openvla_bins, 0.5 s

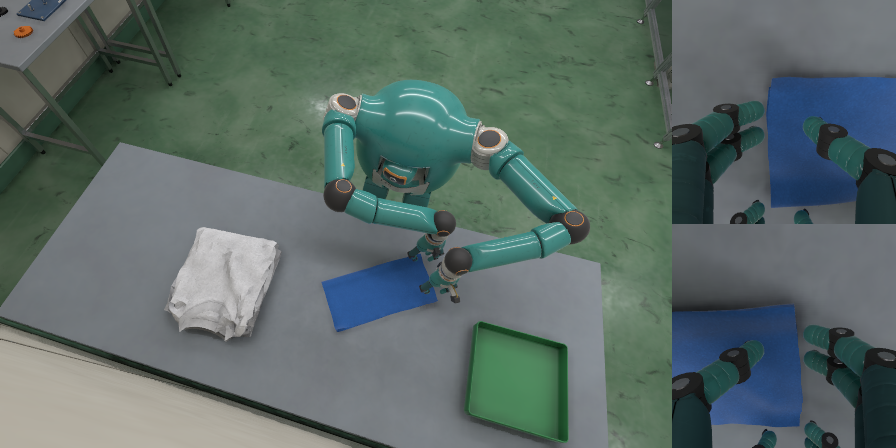R 291 110 1262, -4 48 88, 97 -18 14, 31, tips 0 -25 146, 12 23 147, -12 24 147. L 318 210 1211, -4 48 88, -97 18 -14, 30, tips 0 24 145, 12 -23 146, -12 -23 147. Base. Camera 1218, 1 -47 -88

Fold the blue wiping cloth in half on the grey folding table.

127 133 135 128 128 128 62 128 128 128 128 128 128 128 128 128 128 131 136 128 128 128 63 128 128 128 128 128 128 128 128 128 128 128 128
